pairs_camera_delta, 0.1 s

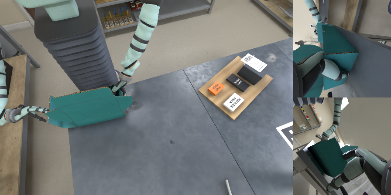R -479 87 714, 84 37 41, 55 -54 -64, 81, tips 13 -11 103, 17 91 103, 4 89 105. L -133 16 795, 22 87 44, 93 -32 16, 6, tips 14 -28 104, 16 -45 106, 3 -49 103. Base. Camera 1483, -2 -47 -88

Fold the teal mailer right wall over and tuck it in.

R: position x=+13 y=-1 z=+3 rotation rx=+0.3 ry=-0.8 rz=+0.4 thumb thumb_x=+0 thumb_y=+0 thumb_z=+1 index index_x=+2 index_y=-4 index_z=+1 middle middle_x=+0 middle_y=+1 middle_z=+0 | L: position x=+1 y=+5 z=+5 rotation rx=-2.0 ry=+0.1 rz=+0.0 grip=-6 thumb thumb_x=+0 thumb_y=-18 thumb_z=-7 index index_x=+1 index_y=+14 index_z=-6 middle middle_x=+0 middle_y=+0 middle_z=+0 | base forward=+0 left=+0 turn_left=+0.0
